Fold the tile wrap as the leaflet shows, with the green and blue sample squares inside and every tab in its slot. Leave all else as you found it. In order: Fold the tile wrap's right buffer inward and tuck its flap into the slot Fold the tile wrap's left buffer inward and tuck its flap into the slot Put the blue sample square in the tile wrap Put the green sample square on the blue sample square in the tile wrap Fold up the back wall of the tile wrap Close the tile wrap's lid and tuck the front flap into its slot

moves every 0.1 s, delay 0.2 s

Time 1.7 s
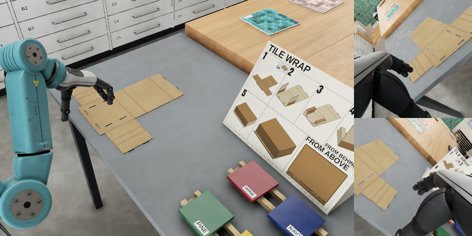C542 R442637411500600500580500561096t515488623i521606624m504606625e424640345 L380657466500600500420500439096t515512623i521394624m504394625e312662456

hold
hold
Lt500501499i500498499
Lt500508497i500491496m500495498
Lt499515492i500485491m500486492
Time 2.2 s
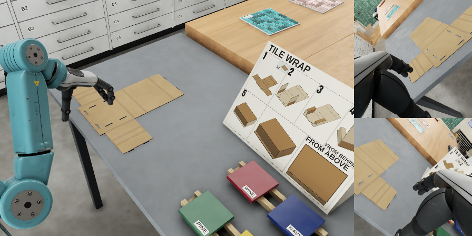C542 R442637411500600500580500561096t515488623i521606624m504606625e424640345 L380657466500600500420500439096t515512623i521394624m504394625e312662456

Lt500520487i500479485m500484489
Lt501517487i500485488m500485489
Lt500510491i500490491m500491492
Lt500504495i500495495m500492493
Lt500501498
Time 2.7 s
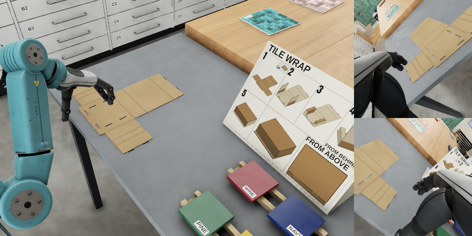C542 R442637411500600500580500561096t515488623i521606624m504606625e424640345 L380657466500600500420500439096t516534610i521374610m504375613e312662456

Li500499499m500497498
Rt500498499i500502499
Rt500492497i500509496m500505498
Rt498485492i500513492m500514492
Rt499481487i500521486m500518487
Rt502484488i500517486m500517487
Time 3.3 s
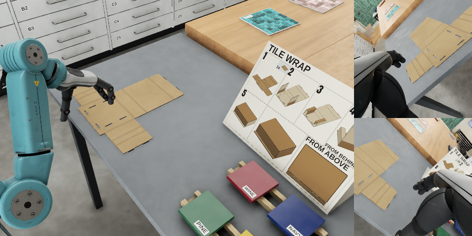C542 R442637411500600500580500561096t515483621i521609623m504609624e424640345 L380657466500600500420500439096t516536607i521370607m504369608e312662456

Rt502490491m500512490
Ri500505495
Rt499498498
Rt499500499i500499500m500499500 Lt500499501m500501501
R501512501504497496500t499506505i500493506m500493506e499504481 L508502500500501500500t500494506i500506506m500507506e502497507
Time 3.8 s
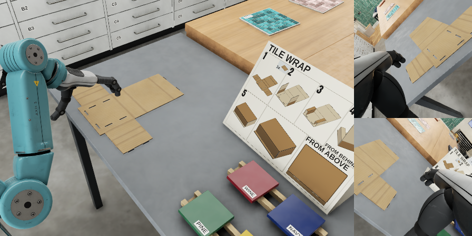C542 R442637411500600500580500561096t516464607i521629607m504630608e424640345 L380657466500600500420500439096t516536607i521370607m504369608e312662456

R503530502510493491500t500512509i500489510m500488510e492514457 L520504501500503499500t500488510i500512510m500512510e505492517
R503541501514491491500t500512509i500489509m500489509e480523445 L529506501501505499500t500488509i500513510m500513510e507488523
R500542500517491493500t500509506i500487508m500488508e470524445 L531507501501505499500t500491505i500514509m500513508e508486523
R496540497519493497500t500506503i500486508m500488507e465521446 L530508501500505499500t500495503i500513508m500513508e510487516
R492538494521495503500t500504502i500488507m500488506 L530507501500505499500t500497502i500512507m500512506e511490510
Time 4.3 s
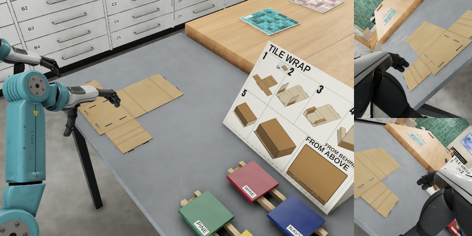C542 R443650413510598515572482567096t515475616i521618617m504619618e420645331 L389659466500600501418501443096t515525616i521382617m504382619e314659462

R489535490522498509500t500504502i500489505m500489504 L530507501500505498500t500497502m500510503e512489511
R487532486523501515500t500505503i500488502m500489502 L530507501500505498500t500495502i500506502e512489509
R485528484524503521500t500507504i500491501m500489501 L530508501500505498500t500492504i500503501m500503500e513488508
R485523483524505526500t500507504i500490500m500488500 L531507500501505498500t500490504e515487508
R486519484523507529500t500511503i500489500m500488500 L531507500501504498500t500496501i500501500m500502500e516485509
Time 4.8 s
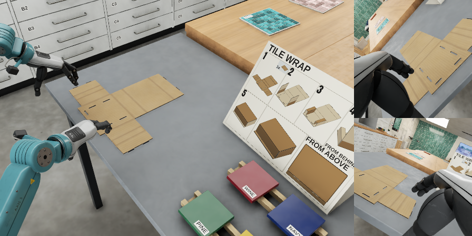C542 R437668409496585552574467559096t515483620i521598626m504600625e400653305 L405663467502600501413502451096t515517620i521399626m504398625e321652469

R486516485521509530500t500512502i500489500m500488500 L531507501500505499500t500485502i500510502m500507500e516484508
R487514486520510530500t500513501i500489500m500488500 L531508502500505499500t500499501i500498500m500499500e516487502
R487512488519510531500t500510500i500489500m500488500 L530508502500505498500t500502500m500498500e517490497
R488511489517511531500t500508499i500488500m500488500 L530507501501505498500t500502500
R488511491516511531500t500510500i500489500m500489500 L531507501501505498500t500499500
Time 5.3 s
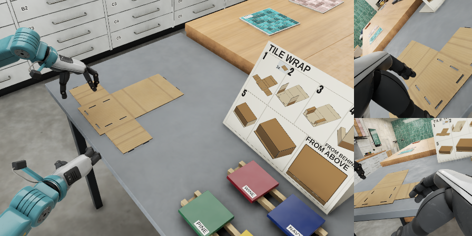C542 R429676402470547583593493537066t515500625i521581626m504581626e386651291 L422667467504600502409504458088t515507624i521406627m504400625e330644472

R488510493516512530500t500511500i500494500m500494500 L531508501500505498500
R490510493515513529500t500511500i500496500m500497500 L530510502500505498500
R492510495515514530500t500511500 L527514505
R494510497515515531500t500512500e504498500 L524517509501502499500
R495510500515516532500t500505499i500496499m500498499e489509505 L521520511
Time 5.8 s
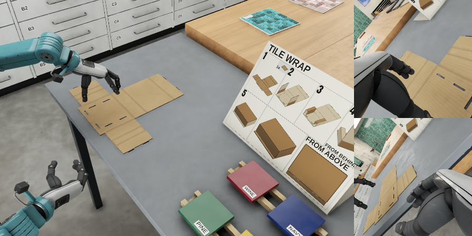C542 R423679398477503597591537520038t515515625i521569626m504569626e384646285 L438672468506600502406506466092t515507624i521400626m504399625e340639468

R496511503514516532500t501515496i500489497m500494498 L518522511e516485494
R498512505513517531500t500502500i500499500m500499500 L513517509e512486497
R500511507512518530500t501509498i500497499m500498499
R503513510511519530500t500496502i500507502m500503501
R507513514510519530500i500505501 L500500500
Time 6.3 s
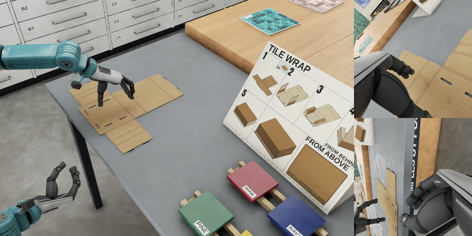C542 R423684399515473595561578512020t515529623i521563625m504565625e378651289 L447681473506600503406507468093t515507624i521400626m504399625e348632464

R511515517510520530500
R514516520509520529500
R511512516506515522500
R505506508502507511500
hold
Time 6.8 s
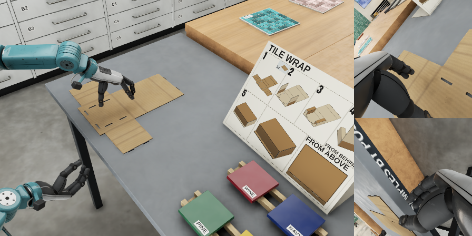C542 R430691407561477576518597516027t515526625i521568626m504568625e376659301 L447681473507600503406507468093t515507624i521400626m504399625e348631464

hold
L500502500
L499512501e501499501
L499522502e501497501
L499522503500499500500e503496501
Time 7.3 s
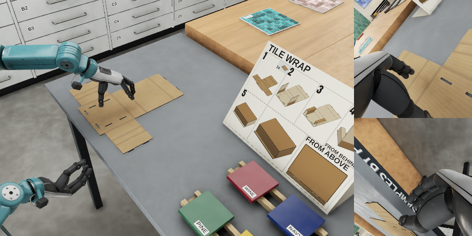C542 R430692408564480574513598516027t515526625i521568626m504568625e377661304 L447682473507600502406507468093t515507624i521400626m504399625e348632464

L499515500e501498501
L492507494e492504509
L482506487e481513515
L477507483
L476507482t502502500
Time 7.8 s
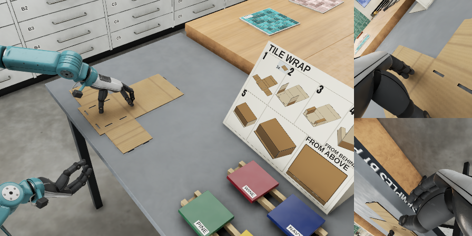C542 R431692408564480574513598516027t515526625i521568626m504568625e377661304 L446689473507600503406507467092t514507624i521400626m504399625e348630465

L476508483500500500500
L476508484
L476507484t504503499
L477507484
L485509489500500501500t504504499
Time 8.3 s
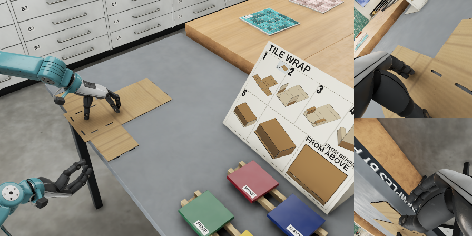C542 R430692408564480574513598516027t515526625i521568626m504568625e377661304 L434689464506600502406507467091t513506625i521400626m504399625e338638472

L493510496499500502500t505504499
L497510499
Lt505504499
hold
hold
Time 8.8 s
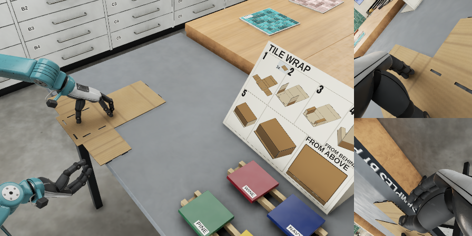C542 R430692408564480574513598516027t515526625i521568626m504568625e377661304 L430689460503600501405504468092t514507624i521400626m504399625e334640473

R502500502t500503500i500499500m500499500 L497508499t505503500
R510502509500499500500t500507500i500494500m500495500
R517504517
R518504517t500506500i500494500m500495500 Lt504501499
R513503512t500505500i500494500m500495500
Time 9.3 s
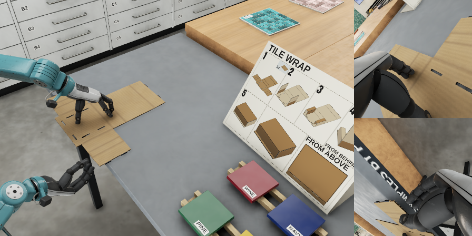C542 R433693410564479574513598516020t516530625i521564626m504565625e379661306 L429690460504600501405504468095t516509624i521400626m504399625e334640473

R507501506500499500500t500505500i500494500m500495500 Lt503500500m500499500
Rt499505500i500494500m500495500 Lt503499500
Rt499506500i500493500m500495500 Lt503498501
R500499500497500498500t500506500i500494500m500495500 Lt503497501
R500492500484500488500t500500499m500494500 Lt503496501
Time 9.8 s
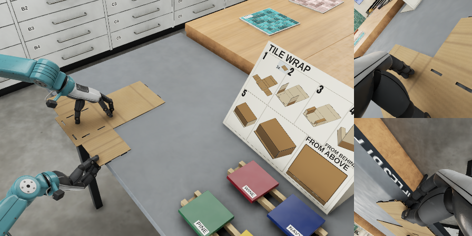C542 R438694415563479575513598516004t515537625i521556626m504557626e383662311 L429690460503600501405503468095t516510623i521400626m504398625e334640473

R500483501471500477500t501510497i499492497m500498499
R499479504465500472500t502524490i498484493m500495497 Lt504495501
R498479506464500471500t504537481i498478488m501492494 Lt504494501
R496480508463500471500t505540478i498477487m501491494
R494481509463500470500i499476487 Lm500501500
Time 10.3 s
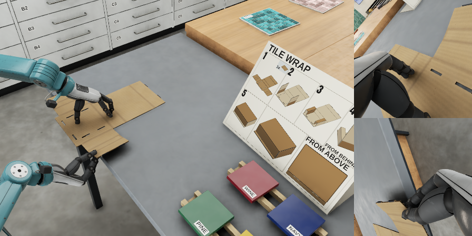C542 R437687415559493581543587476000t515538625i520551626m504552625e388662314 L429690460503600501405503468095t515509623i521400626m504398625e334640473

R493482511463500470500t504537479e503504529 Lt503495501
R491484513464500470500t504537480i498474486m500492496e504503530
R490487514464500470500e503502529
R490490515463500471500e503501528
R489491516463500471500e503499526
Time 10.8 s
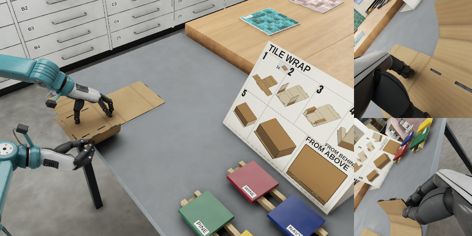C542 R433679420561516577574522437000t516541624i521553626m505552624e390664328 L429690460503600500405503468094t515508623i521400626m504398625e334640473

R489493515463499471500e503498523 Lm500501500
R489495515463499471500e504498520
R489498515464500471500e505497518
R489500515464500471500e505497516
R491502514466499473500e505496511
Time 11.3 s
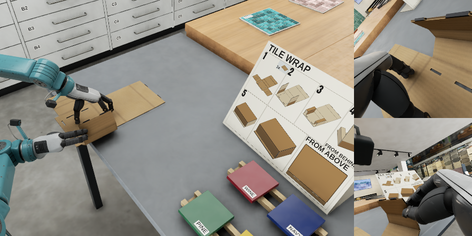C542 R428676427574529561564441450000t516540624i521553626m504551624e392664341 L429690460503600500405503468094t515508623i521400626m504398625e334640473

R495502508478499483500e504497505 Lm500501501
R499501503
Lt502495501
hold
Rt502537480m500494497
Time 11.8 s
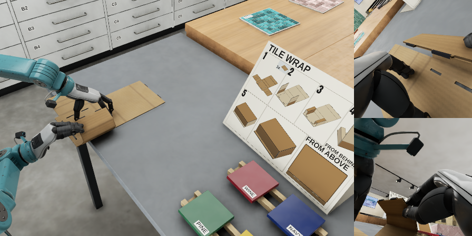C542 R425676431583526550540410480000t516540625i521553626m504551624e393662346 L429690460503600501405503468094t516508623i521400626m504399626e334640473

hold
hold
R502502501
R502502501499500500500
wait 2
R497504506484500489500 Lm501500499
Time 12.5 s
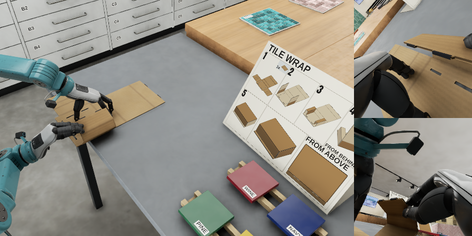C542 R425676431583526550540411480000t516540624i520553626m504551624e393662346 L429689460503600501405503468094t515508623i521400626m504399626e334640473

R493507511469500477500 Lt501495501
R493509512464500471500e509495505
R494510511464500471500e513494503
R496511508463500471500e514494498 Lm499500500
R497512507462500471500e515494493
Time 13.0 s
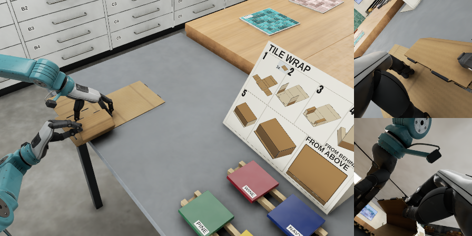C542 R422678434589519542514402513000t516540625i520553626m504551624e395661348 L429690460503600500405503468093t515508623i521400626m505399625e334640473

R498512505463500471500e517493490 Lt502495501
R500511502463500472500e519492487
R503509499463500472500e522489483
R504507496463500471500e523487480
R506507495463500471500e522486480
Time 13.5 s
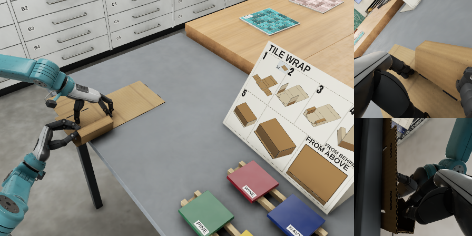C542 R420683437593496536469437572000t516540625i520553626m504551624e403658345 L429690460503600500405503468093t515508623i521400626m504399625e334640473

R505507495465500473500e518487483
R503505498478500483500
R501504501t501537479i498473485m501495497
R499504503
R498505505
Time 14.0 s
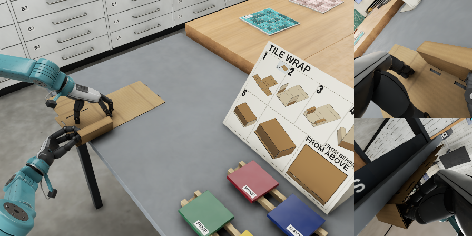C542 R422685435586477545455506589000t516541624i520553626m504551624e412652336 L429690460503600500405503468093t515508623i521400626m504399625e334640473

R498505506499501501500
R497505506
R497504505t504537480i498475487m500492497 Lt503496501
R497504506
R497504506500500501500
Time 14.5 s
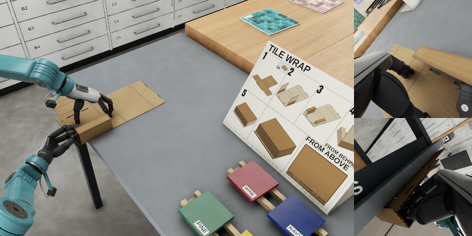C542 R420686437586477545456508589000t513540624i521551625m505554624e411653338 L429690460503600500405503468093t515508623i521400626m504399625e334640473

R497504505t506538480i498478488m501490496
R500504501
R503505498
R504507496t508539479i498480489m500489495
R505509496
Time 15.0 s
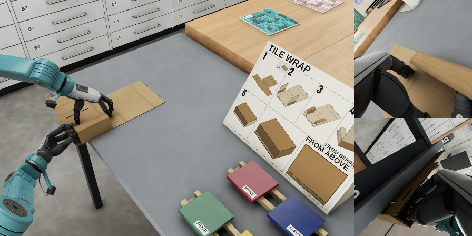C542 R419687439586477546455508589000t511539625i521549625m505555625e410654340 L429690460503600500405503468093t515508623i521400626m504399625e334640473

R504510496 Lm500500501
R504509497
Rt511538479i498478488m501488494
hold
R504507497
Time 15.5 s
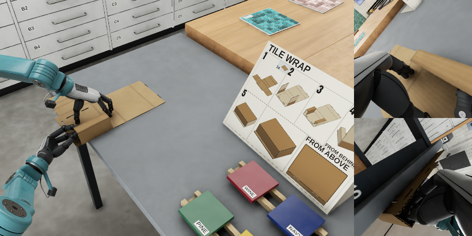C542 R420687438586476546454507589000t509540624i521549625m504556626e410654339 L429689460504600501405504468093t515508623i521400626m504399625e334640473

R504501497
R505495497t512538479m499487493
R507495495
R507497494 Lt502495501m501499500
R506502494t512538479m501490495
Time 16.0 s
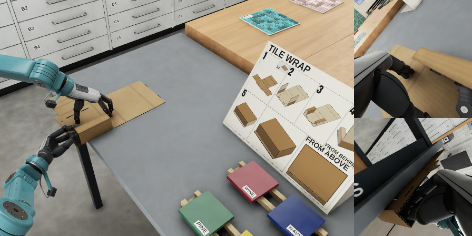C542 R421686437586478546455508589000t511540624i521550625m504555625e411653338 L429689460503600501405504468094t515509623i521400626m504399626e334640473

R504505497
R502506500 Lm500499500
R499505503
R498505505
R497504506
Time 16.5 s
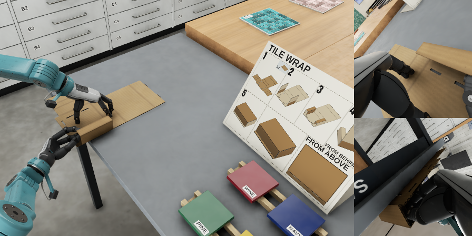C542 R422687435586477545455507589000t512540624i521550625m503555625e411653336 L429689460503600501405503468093t515508623i521400626m504398626e334640473

R496504507
R496504506t513539479i498480489
R497504506
R496504506e498502508
R496504506
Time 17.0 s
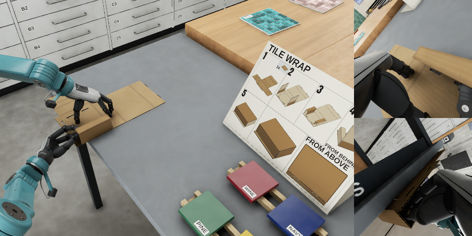C542 R421687437586477545455508589000t511539625i521549625m503555625e410653338 L429689460503600501405503468094t515508623i521400626m504398625e334640473

R496504506t514540478m502489494
R496504506
R497504505
R500504502 Lm500501500
R502506498t515540478i498481490m500487494
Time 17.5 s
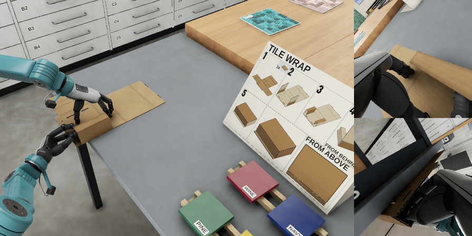C542 R419687439586477545455508589000t511539625i521548624m504556625e410654340 L429689460503600501405503468093t515508623i521400626m504398625e334640473

R504509496 Lt503496501
R504512496 Lm500501500
R503512497
Rt509538479i498478487m503487493
Li500498499
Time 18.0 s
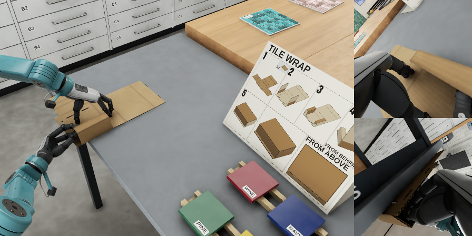C542 R419687438586476545455507589000t511539624i521549625m502556626e410654340 L429689460504600501405505468094t515508623i521400626m504398625e334640473

Lm499502500
hold
R502506499 Li500497498
R501498500 Li500496498
R500495502 Li501496497
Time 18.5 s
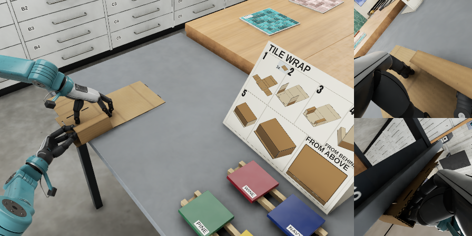C542 R419688438586477546454507589000t508540624i520549625m505555625e410654340 L429689460505600501405505468093t515508623i521401626m504398625e334640473

R498497504 Lt503495501i501495497m500501501
R497500504 Li500497498m500500501
R500502501 Li500499501
R502503498 Li500501502
R503503497 Lt504496501
